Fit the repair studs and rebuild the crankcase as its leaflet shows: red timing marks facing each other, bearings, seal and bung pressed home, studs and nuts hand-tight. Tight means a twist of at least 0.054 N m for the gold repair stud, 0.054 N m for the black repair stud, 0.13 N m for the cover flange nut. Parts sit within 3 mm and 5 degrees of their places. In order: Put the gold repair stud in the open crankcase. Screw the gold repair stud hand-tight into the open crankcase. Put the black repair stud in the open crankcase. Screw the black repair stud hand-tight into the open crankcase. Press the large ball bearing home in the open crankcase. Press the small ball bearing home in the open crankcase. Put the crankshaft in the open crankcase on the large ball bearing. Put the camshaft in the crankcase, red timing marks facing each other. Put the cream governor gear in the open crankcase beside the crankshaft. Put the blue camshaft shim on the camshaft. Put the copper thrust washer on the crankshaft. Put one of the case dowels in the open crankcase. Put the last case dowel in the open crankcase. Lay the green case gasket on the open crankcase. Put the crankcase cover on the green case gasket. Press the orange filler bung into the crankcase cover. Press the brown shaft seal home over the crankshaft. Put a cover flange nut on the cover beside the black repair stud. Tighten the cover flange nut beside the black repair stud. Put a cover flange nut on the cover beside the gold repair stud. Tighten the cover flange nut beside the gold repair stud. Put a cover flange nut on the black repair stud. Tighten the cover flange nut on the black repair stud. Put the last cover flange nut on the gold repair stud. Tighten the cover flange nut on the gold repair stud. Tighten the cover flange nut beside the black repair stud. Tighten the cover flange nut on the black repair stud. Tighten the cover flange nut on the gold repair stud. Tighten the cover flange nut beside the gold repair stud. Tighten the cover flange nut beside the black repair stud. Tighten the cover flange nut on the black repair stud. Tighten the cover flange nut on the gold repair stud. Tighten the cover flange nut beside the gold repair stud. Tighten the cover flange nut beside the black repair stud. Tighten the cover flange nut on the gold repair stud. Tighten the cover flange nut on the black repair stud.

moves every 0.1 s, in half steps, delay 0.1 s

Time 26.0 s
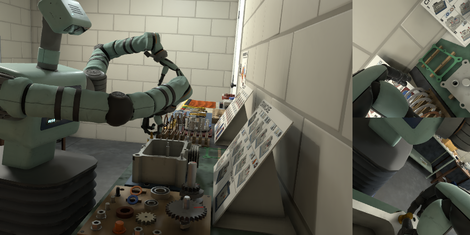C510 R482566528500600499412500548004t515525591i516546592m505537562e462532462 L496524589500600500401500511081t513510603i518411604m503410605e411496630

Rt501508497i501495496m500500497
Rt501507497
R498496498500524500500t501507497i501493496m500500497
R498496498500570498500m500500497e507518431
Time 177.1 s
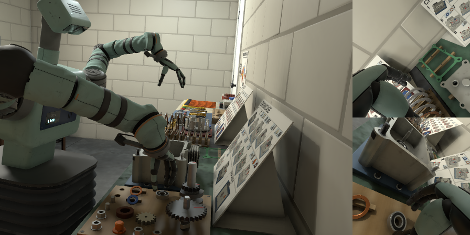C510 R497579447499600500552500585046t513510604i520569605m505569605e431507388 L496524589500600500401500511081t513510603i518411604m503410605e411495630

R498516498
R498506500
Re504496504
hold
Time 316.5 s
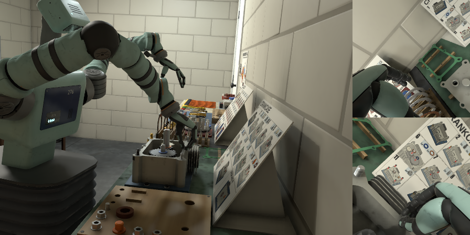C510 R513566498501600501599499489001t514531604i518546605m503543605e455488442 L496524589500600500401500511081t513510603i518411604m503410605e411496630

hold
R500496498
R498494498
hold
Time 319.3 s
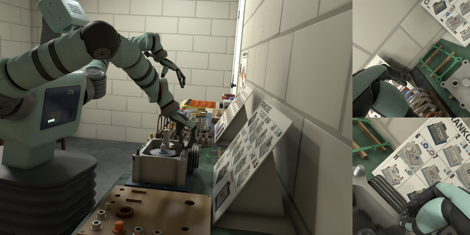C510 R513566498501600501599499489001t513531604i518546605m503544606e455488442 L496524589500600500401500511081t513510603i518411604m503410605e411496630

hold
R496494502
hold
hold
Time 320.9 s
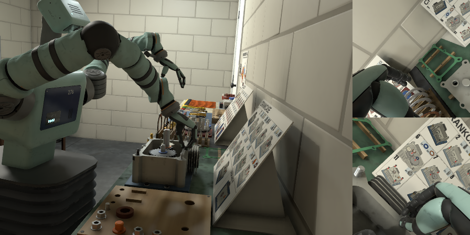C510 R513566499501600501599499489001t513531604i518546605m503544606e455488442 L496524589500600500401500511081t513510603i518411604m503410605e411496630

R498500498
R498500500
R500498500
R500496500
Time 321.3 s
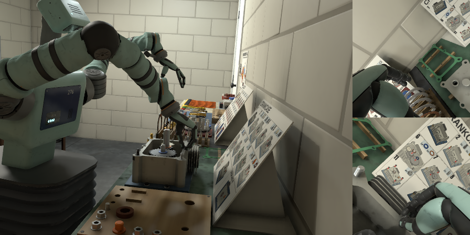C510 R513566499501600501599500489001t513531604i518546605m503544606e455489442 L496524589500600500401500511081t513510603i518411604m503410605e411496630

R498498498
hold
R498500498
hold
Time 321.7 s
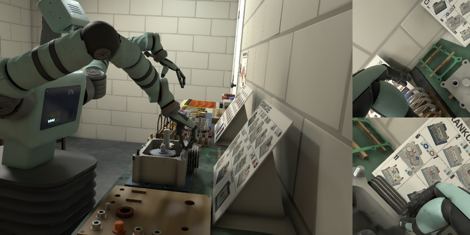C510 R513566498501600501599500489001t513531604i518546605m503544606e455489442 L496524589500600500401500511081t513510603i518411604m503410605e411496630

R500498500
R502496498
R502496498
R502494498
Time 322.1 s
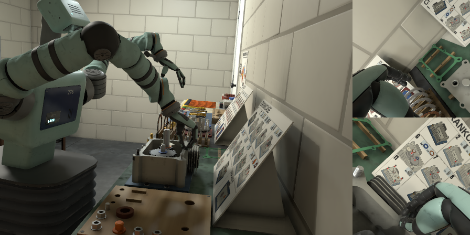C510 R513565498500600501599500489001t513531605i518545605m503544606e455489442 L496524589500600500401500511081t513510603i518411604m503410605e411496630

R498494498
R498496498500500500500
R498498498
hold
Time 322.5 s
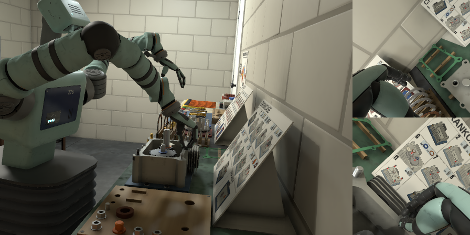C510 R513565498500600501599500489001t513530605i518545605m503544606e455489442 L496524589500600500401500511081t513510603i518411604m503410605e411496630

R498500498
hold
R498500498
R500500498
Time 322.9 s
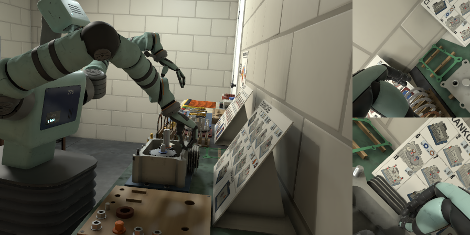C510 R513566498500600501599500489001t513530605i518545605m503544606e455489442 L496524589500600500401500511081t513510603i518411604m503410605e411496630

R500498496
R498496496
hold
R498498498t501506498i499497499
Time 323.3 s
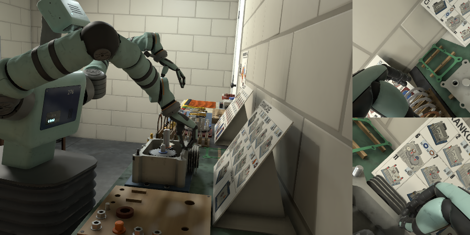C510 R513565498500600501599500489001t513530605i518545605m504544606e455489442 L496524589500600500401500511081t513510603i518411604m503410605e411496630

R496500498t501507498
Ri499496499
R498502498
R498500496
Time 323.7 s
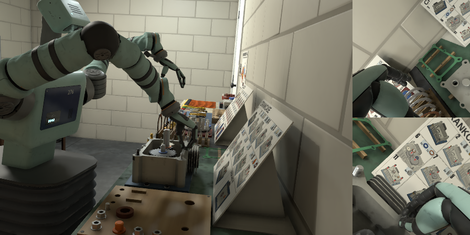C510 R513566498500600501599500489001t514531605i518546605m504543606e455489442 L496524589500600500401500511081t513510603i518411604m503410605e411496630

R496496494
R496498496
R498500500
hold
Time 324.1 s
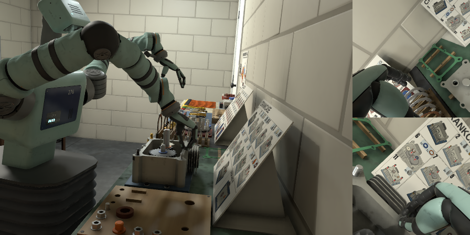C510 R513566498500600501599500489001t514531605i518546605m504543606e455489442 L496524589500600500401500511081t513510603i518411604m503410605e411496630

R496500498
hold
hold
R496500496
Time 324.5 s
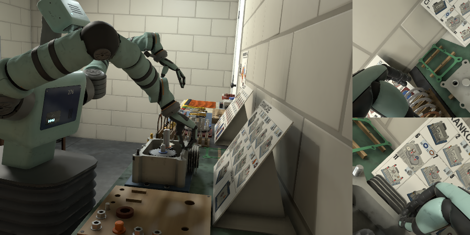C510 R513566498500600501599500489001t514531605i518546605m504543605e455489442 L496524589500600500401500511081t513510603i518411604m503410605e411496630

R494498496
R492496497t499507498
R492494497
R498494498
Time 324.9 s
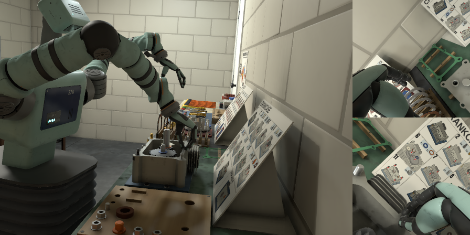C510 R513565498500600501599500489001t514531604i518547606m503544606e455488441 L496524589500600500401500511081t513510603i518411604m503410605e411496630

R500496500
R498498498t498505499m500497498
R496500498t498503499
R498502498i500496498
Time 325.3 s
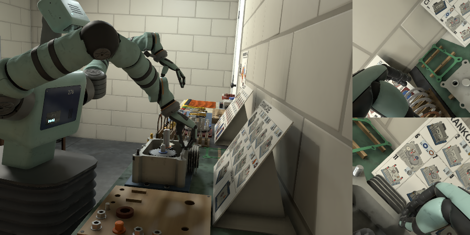C510 R513565498500600501599500489002t513531605i518546606m503544606e455488442 L496524589500600500401500511081t513510603i518411604m503410605e411496630

R498502498t499505498i500495498
R496500498t499506498
R494498496t499507497
R492496499t499507498
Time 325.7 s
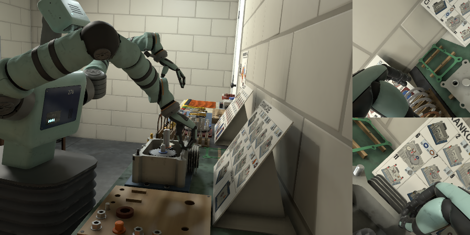C510 R513566498500600501599500489001t513531604i518546605m503543605e455489442 L496524589500600500401500511081t513510603i518411604m503410605e411496630

R496496500i499495498
R498498500
Rt499505499
R496500498t500504499i499496499
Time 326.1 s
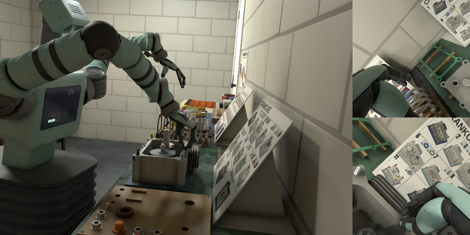C510 R513566498500600501599500489001t513531604i518546605m503544605e455488442 L496524589500600500401500511081t513510603i518411604m503410605e411496630

hold
Rt500505498
R494500500i499495498
R494498500t500506498
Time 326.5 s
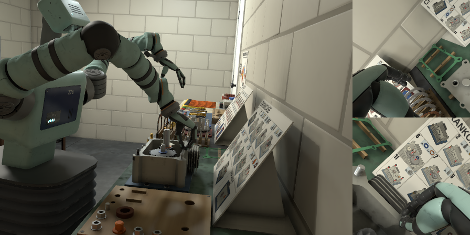C510 R513566498500600501599500489001t513531604i518546606m503544605e455488442 L496524589500600500401500511081t513510603i518411604m503410605e411496630

R496496498
R498498498
hold
hold
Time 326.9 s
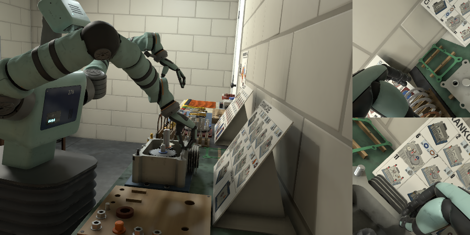C510 R513566498500600501599500489001t513531604i517546605m503544605e455488442 L496524589500600500401500511081t513510603i518411604m503410605e411496630

R496500498
R496498500
R496496502
hold
R498498500
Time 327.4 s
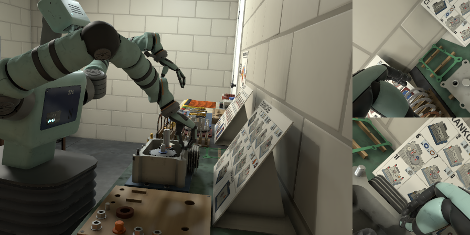C510 R513566499500600501599500489001t513531604i517546605m503544605e455488442 L496524589500600500401500511081t513510603i518411604m503410605e411496630

R498500500
hold
hold
R496498502
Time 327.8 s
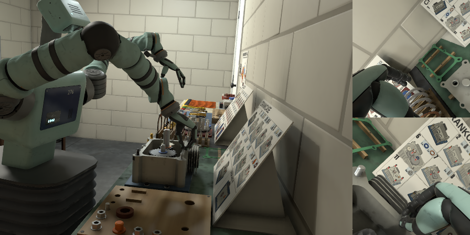C510 R513566499500600501599500489001t513531604i517546605m503544605e455489442 L496524589500600500401500511081t513510603i518411604m503410605e411496630

R498496502
R498498500
hold
R498500500
R498500498
